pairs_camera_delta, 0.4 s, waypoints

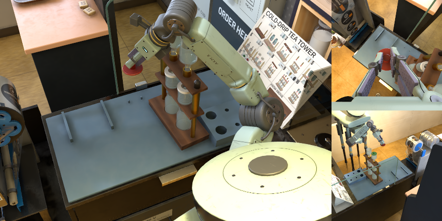R -93 -144 1050, -51 31 80, 51 -63 58, 17. Base. Camera 1111, 0 -67 -74

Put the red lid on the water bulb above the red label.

position x=+79 y=-67 z=-11 rotation rx=+0.3 ry=+0.2 rz=+0.1 grip=-7 | base forward=+0 left=+0 turn_left=+0.0
